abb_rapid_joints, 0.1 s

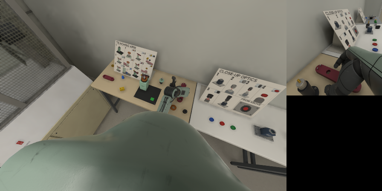R joints 10 4 112 -28 -71 89, 639 -170 82, 65 7 -75, 8 -100 -3, 40, tips 20 15 149, 20 97 150, 8 53 90, -13 48 80. Torso joints 682. Base. Head 16 60. Camera 94 18 785, 48 13 -87, 27 -96 0
MoveAbsJ [9.6,4.0,111.6,-27.7,-71.4,88.9], vmax, fine, tool0;
g_MoveTo 40.4;
Set_thumb [19.8,15.2,148.7];
Set_index [19.7,97.0,149.9];
Set_middle [7.9,52.5,89.9];
Set_ring [-13.2,48.4,80.0];
Set_torso [681.7];
Set_base [0.0,0.0,0.0];
Set_head [15.7,60.1];

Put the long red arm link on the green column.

MoveAbsJ [8.3,8.5,106.8,-34.3,-79.2,93.3], vmax, fine, tool0;
g_MoveTo 40.1;
Set_thumb [19.8,15.1,148.7];
Set_index [19.7,97.1,149.9];
Set_middle [7.9,51.8,89.4];
Set_ring [-13.2,47.6,79.5];
Set_base [-0.2,0.0,0.0];
